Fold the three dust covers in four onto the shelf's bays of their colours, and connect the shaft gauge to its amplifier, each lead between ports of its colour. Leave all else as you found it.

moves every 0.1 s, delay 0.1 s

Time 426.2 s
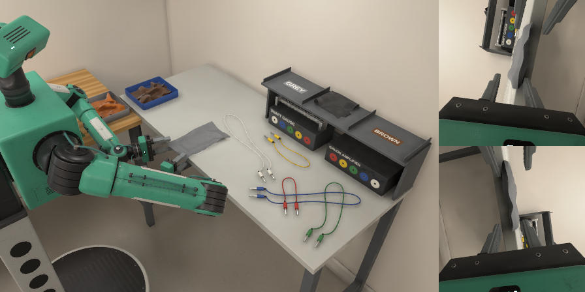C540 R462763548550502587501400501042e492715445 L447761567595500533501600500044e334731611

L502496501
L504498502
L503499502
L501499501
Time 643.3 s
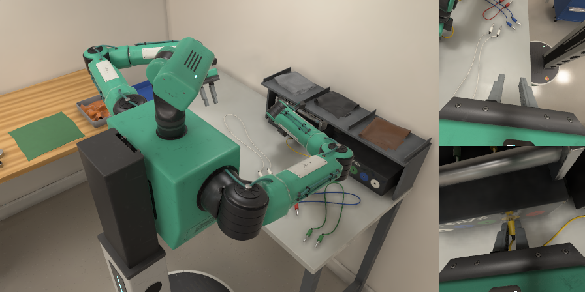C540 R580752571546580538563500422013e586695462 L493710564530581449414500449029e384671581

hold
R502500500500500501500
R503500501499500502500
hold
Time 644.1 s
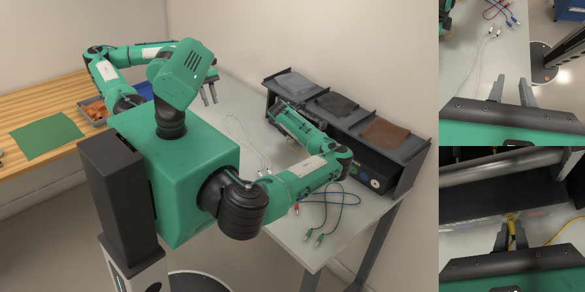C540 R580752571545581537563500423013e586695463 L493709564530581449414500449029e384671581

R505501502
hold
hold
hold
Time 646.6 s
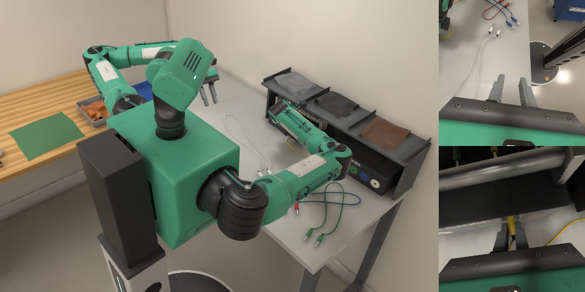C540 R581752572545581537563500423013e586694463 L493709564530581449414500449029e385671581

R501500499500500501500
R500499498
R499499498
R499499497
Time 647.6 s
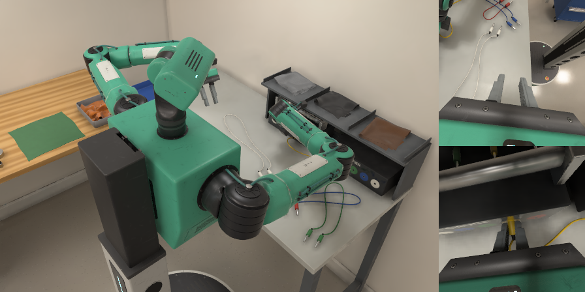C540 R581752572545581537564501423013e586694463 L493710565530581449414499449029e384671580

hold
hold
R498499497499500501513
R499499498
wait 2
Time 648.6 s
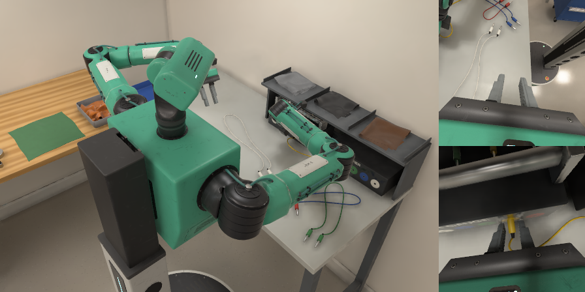C540 R581751571544582537564500423026e587694462 L493710564530581449414499449029e384671580

R489483488
R490484488e505491496
R493487490
R495491493
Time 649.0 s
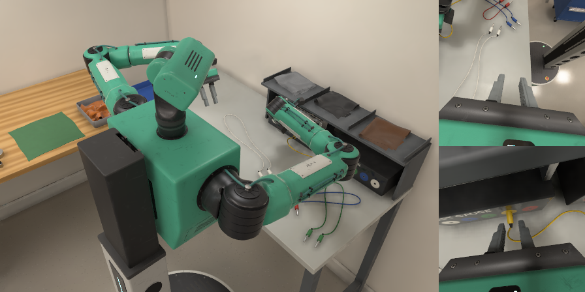C540 R576745566544582537564500423026e590691460 L493710564530581449414500449029e384671580

R497495496
hold
R500499499
hold
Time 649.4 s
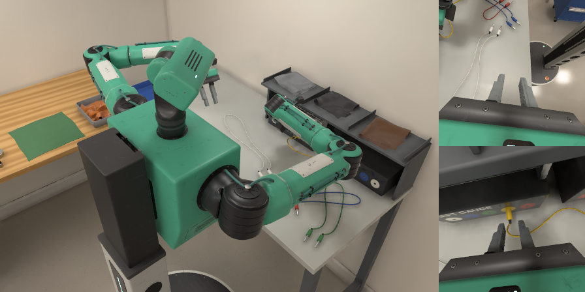C540 R575742565544582537564500423026e590689459 L493710564530581449414500449029e384671580

R500499497
R503498492
R507497484
R513495472501500499500
R517495463e522496468
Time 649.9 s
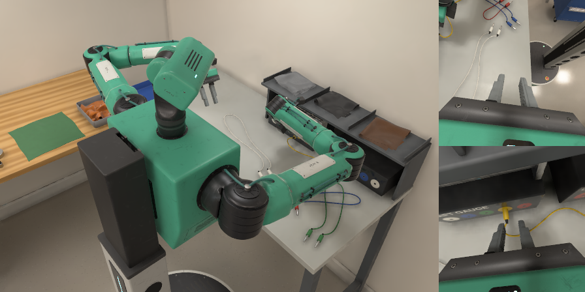C540 R577742562544582537564500423026e593690456 L493710564530581449414500449029e384671580

R523496458e523494464
R528497457e522495461
R531499459
R533500459
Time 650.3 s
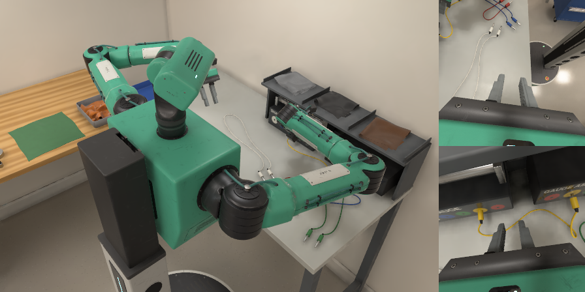C540 R586741546545581538564500423026e602688441 L493710564530581449414500449029e384671580

R534501460e516499455
R534501460e513497457
R532503465500500499500e510497461
R528506471e507499467
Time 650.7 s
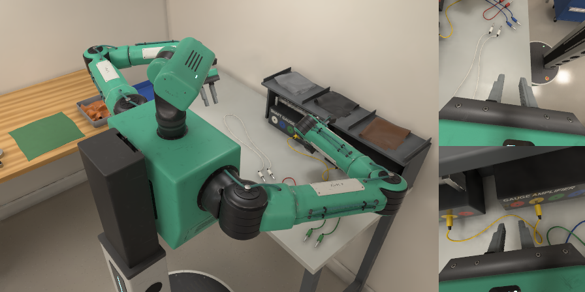C540 R600741529545581538564500423026e610687421 L493710564530581449414500449029e384671580

R523510482
R518513493
R514515499
R510514502
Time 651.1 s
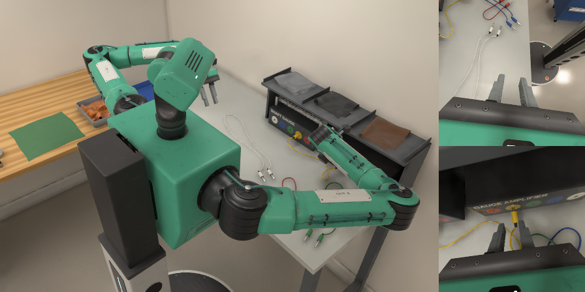C540 R611745522545581538564500423026e611688412 L493710564530581449414500449029e384671580

R507511503
R506509503
R504507502
R503504501
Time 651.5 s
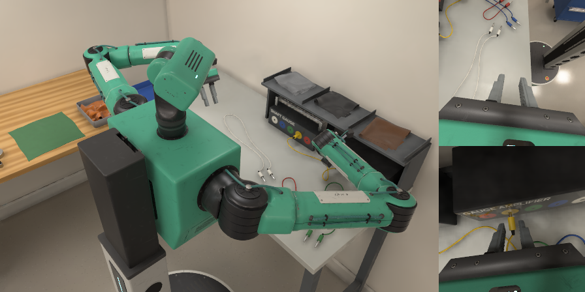C540 R614751523545581537564500423026e611691412 L493710564530581449414500449029e384671580

R501501500
hold
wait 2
R500499499500500500487
hold
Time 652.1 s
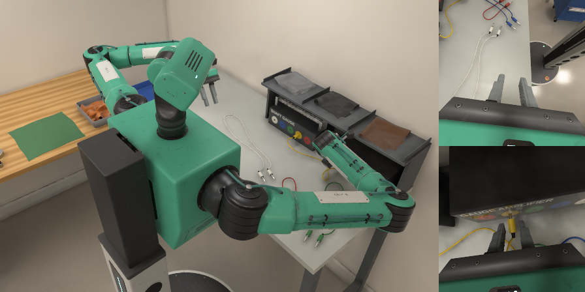C540 R615752524545581537564500423026e611691413 L493710564530581449414500449029e384671580

hold
hold
R500499498501500500493
R500499498501500500493
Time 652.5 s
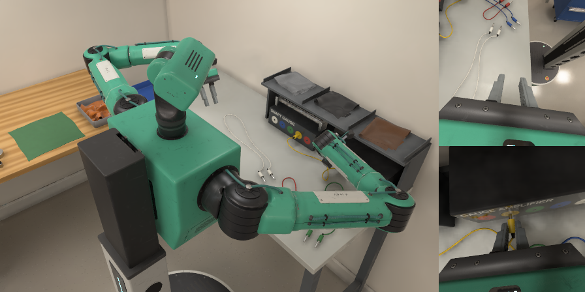C540 R615752524545581537564500423014e611691413 L493710564530581449414500449029e384671580

R500499499500500500494
R500499499500500500494
R500499499500500500494
hold
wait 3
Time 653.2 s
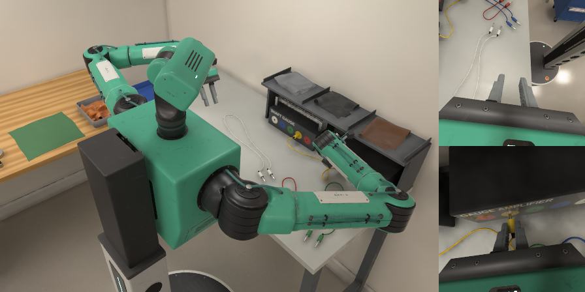C540 R615752524545581538564500423012e611691413 L493710564530581449414500449029e384671580

R501499500
R502500500501500499500
R503500501
hold
R504500502
R504501502501500499500
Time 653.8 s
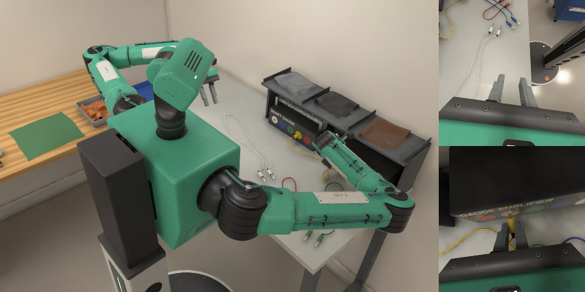C540 R615752524545581538564500423012e611692413 L493709564530581449414500449029e384671580

hold
R504501502
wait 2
R504500502500500501500
R504500502499500502500
R505500502500499501500
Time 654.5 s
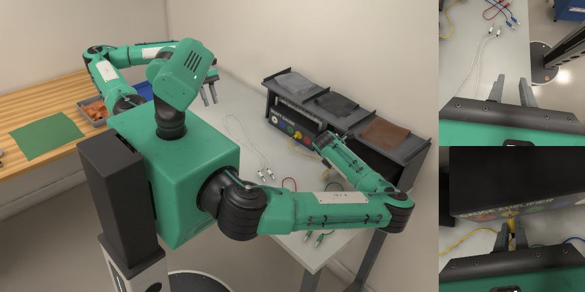C540 R615752524545581538564500423012e610692413 L493710564530581449414500449029e384671581

R505500502501498498500
R505500502503498496500
R504501502504499496500
R504501502504501496500
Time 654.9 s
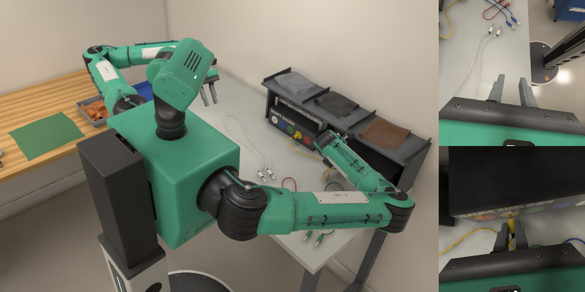C540 R616752524545581538565500424012e611692413 L493709564530581449414500449029e384671581

R504501503503502497500
R504501503501503499500e499499507
R504501503500503500500
R504501503499502501500
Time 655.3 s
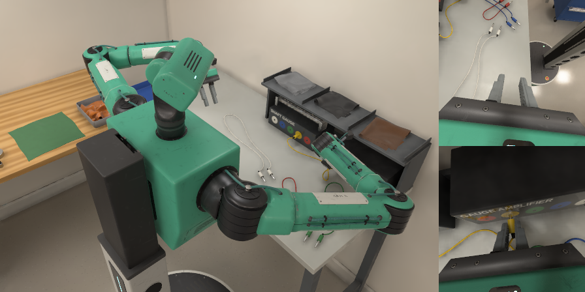C540 R615752524548579539563500422012e610692413 L493709564530581449414500449029e384671581

R504500503499501503500
R504500503499500503500
R505500502499498501500
R505500502501497500500
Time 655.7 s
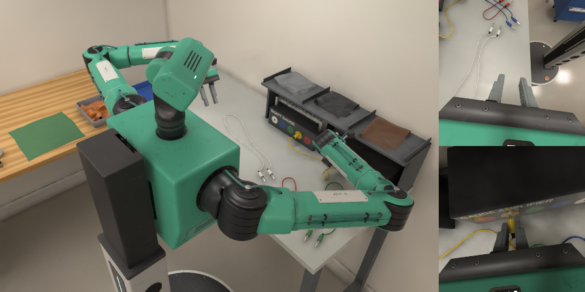C540 R615752524545582536562500422012e610691414 L493710564530581449414500449029e384671581

R505501502502496499500
R504501502503497497500
R502501501503499496500
R502501501503501496500
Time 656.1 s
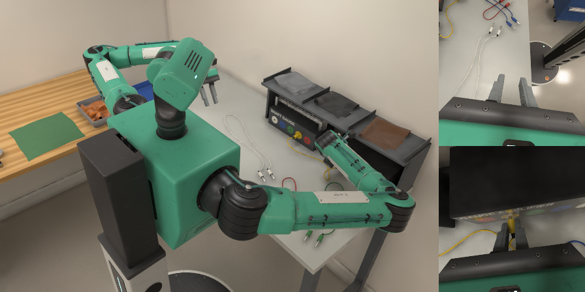C540 R616752525545581539565500424012e611691413 L493710564530581449414500449029e384671581

R502501501502502497500
R502501502501503499500
R502501502500504501500
R502501502499503502500
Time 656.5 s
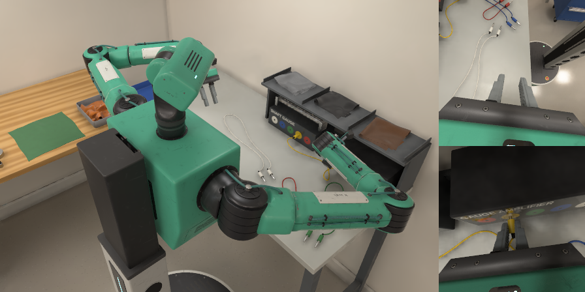C540 R616752525548579539563500423012e610692414 L493709564530581449414500449029e384671580

R502500502499501503500
R502501501500499501500
R503501501501498499500
hold
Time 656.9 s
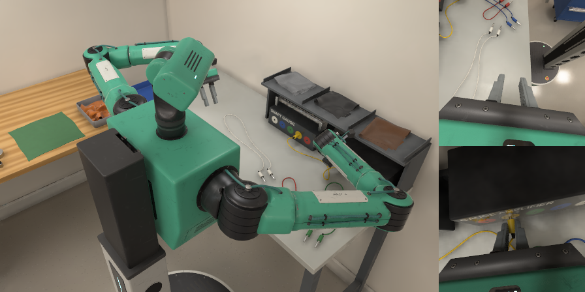C540 R616752525546581537562500422013e610692414 L493710564530581449414500449029e384671581

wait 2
R503501502
R504501502
R505501503
R506501504
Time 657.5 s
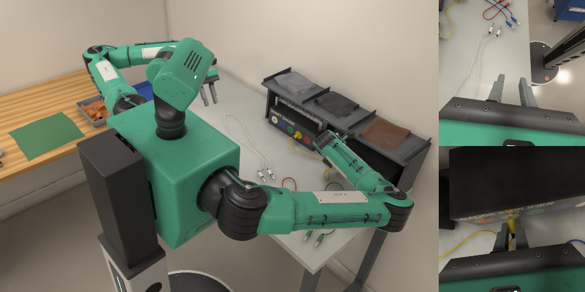C540 R616752525546580538563500423013e610692414 L493709564530581449414500449029e384671581

R506501504
R506501504
R506501503501500500500
R505500503500500501500
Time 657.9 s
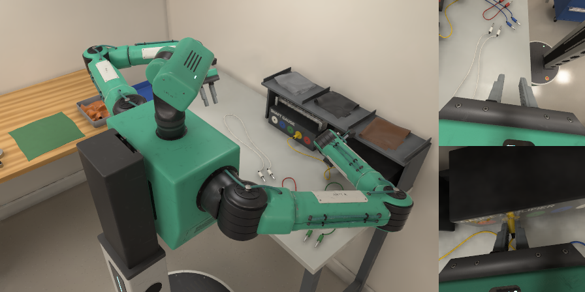C540 R617752526546580537563500423013e610692415 L493709564530581449414500449029e384671581

R505500502500499500500
R504501502501499499500
R504501502502499498500
R504501502502499497500
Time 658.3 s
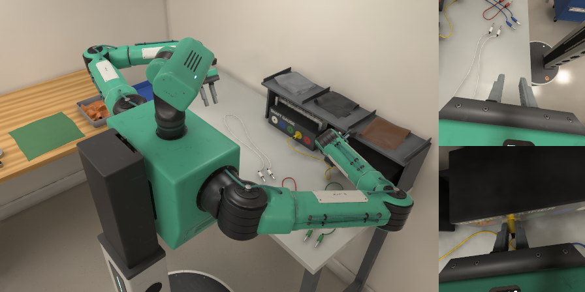C540 R618752526545581537564500423013e610692414 L493710564530581449414500449029e384671581

R504501502502500497500
R504501502502501498500e500499502
R504501503502502499500
R504501503501502500500
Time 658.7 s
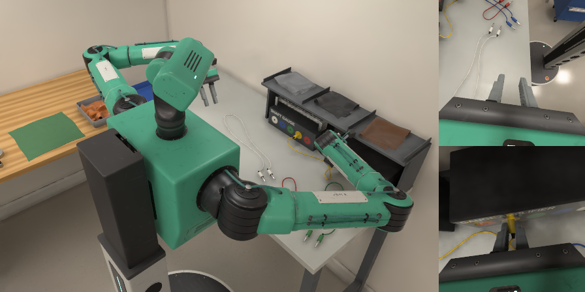C540 R618752526546580538564499423013e610692414 L493710564530581449414500449029e384671581

hold
R504500503500501501500
R505500502501500500500
hold
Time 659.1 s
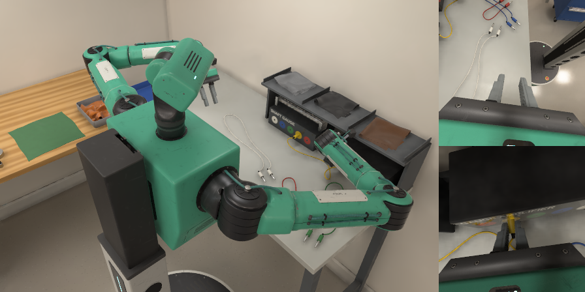C540 R618752526546581537563500422013e610691415 L493709564530581449414500449029e384671581

R505501502
hold
hold
R503500501
R502500500500500499500
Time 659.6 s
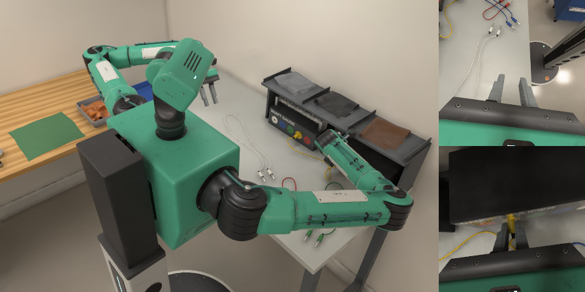C540 R618752526546581538563500423013e610691415 L493709564530581449414500449029e384671581

R501499499500500500500
R499499499
R499499498
R498499498500500500500
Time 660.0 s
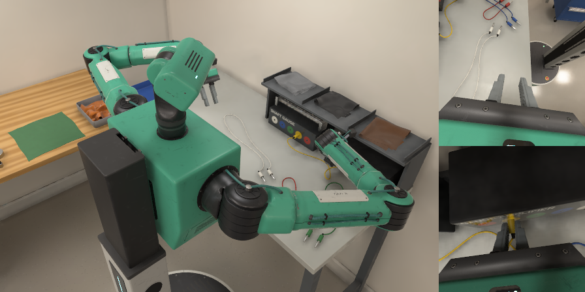C540 R618752526545581537563500423013e610691414 L493710564530581449414499449029e384671581

R498499497
R497499497
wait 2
R498499498500500500513
R499499499
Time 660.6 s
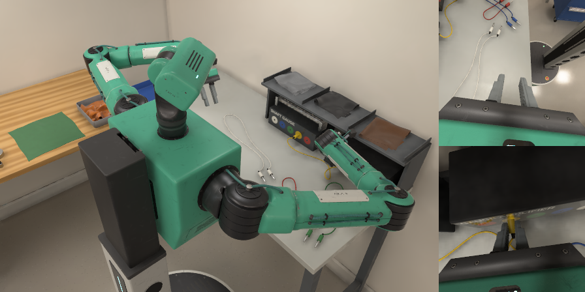C540 R618752526546581538563500423013e610691414 L493710564530581449414499449029e384671580

hold
hold
R499497497
R496493495
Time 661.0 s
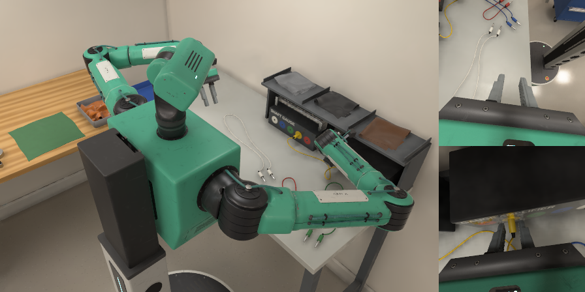C540 R617752526546581537563500423026e610691414 L493710564530581449414500449029e384671580

R491487492
R488483489
R487481488
R487482489e502490495
